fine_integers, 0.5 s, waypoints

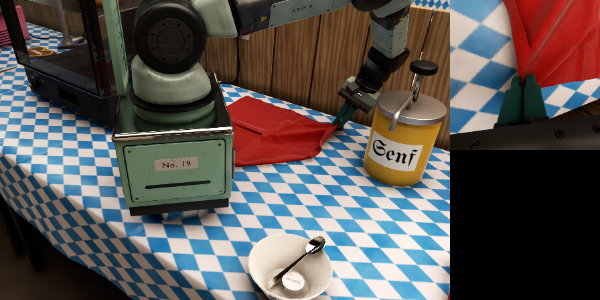R 460 202 38, -34 16 -93, -67 65 36, 7. Camera -2 -694 573, 12 82 -55, 99 -14 0
45999,20248,3829,11524,-26157,-4199,662

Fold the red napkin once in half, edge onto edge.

47594,20334,2140,11414,-26216,-4216,1762
